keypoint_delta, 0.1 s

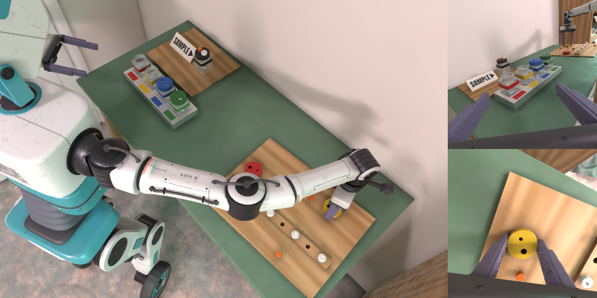R 329 971 409, 0 100 0, -53 0 -85, 56. L -489 878 940, 97 21 -10, -10 0 -100, 128. Base. Camera 996, 0 84 54, 100 0 0

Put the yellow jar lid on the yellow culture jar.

R500496500498500496502500504 B500500500
